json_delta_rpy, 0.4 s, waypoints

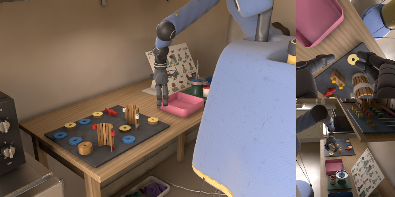R 562 -62 102, -1 -1 -100, -81 59 0, 57, tips 0 -41 166, 15 39 167, -15 39 168. Base. Camera -376 844 645, 70 -61 -37, -66 -75 0

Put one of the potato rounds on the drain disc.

{"arm": {"position": {"x": -7.0, "y": 55.7, "z": -40.5}, "rotation": {"roll": 0.2, "pitch": -0.1, "yaw": 4.9}, "thumb": {"thumb_x": 0.0, "thumb_y": -0.1, "thumb_z": 0.0}, "index": {"index_x": 0.0, "index_y": 0.1, "index_z": -0.1}, "middle": {"middle_x": 0.0, "middle_y": -0.2, "middle_z": -0.5}}}
